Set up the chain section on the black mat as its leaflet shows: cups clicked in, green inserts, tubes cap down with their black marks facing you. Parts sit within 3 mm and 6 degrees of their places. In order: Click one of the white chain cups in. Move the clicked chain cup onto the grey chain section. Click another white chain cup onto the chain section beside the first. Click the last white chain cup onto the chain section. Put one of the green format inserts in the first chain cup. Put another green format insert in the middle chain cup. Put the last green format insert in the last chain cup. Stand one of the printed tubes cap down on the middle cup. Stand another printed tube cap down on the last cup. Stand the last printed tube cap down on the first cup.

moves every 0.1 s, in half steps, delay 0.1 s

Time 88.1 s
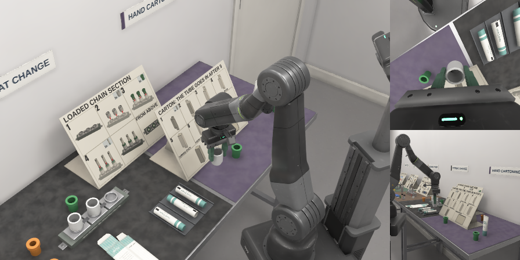C542 R526792538501600500413501451042e561667484

R417498434500494502500
R417498434498494500500
R415498436498496500500
R411502443500496502500
R410504451500494502500
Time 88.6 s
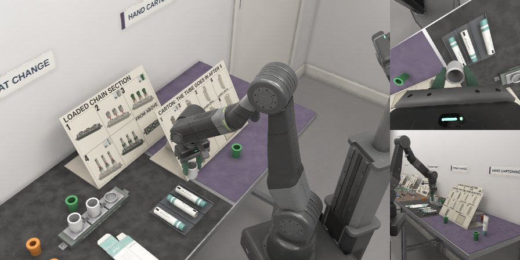C542 R506792523501600500415501448042e554668478

R403504467
R398506480498496502500
R397510488498496502500
R397510492500494500500
R399510492
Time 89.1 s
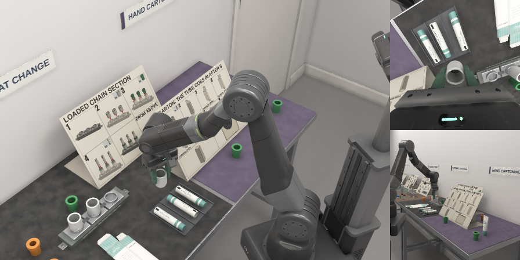C542 R477794515501600500417500444042e539674477

R399510492500496502500
R399508494500496502500
R399508494500496502500
R405512495500496502500
R417518494500496502500
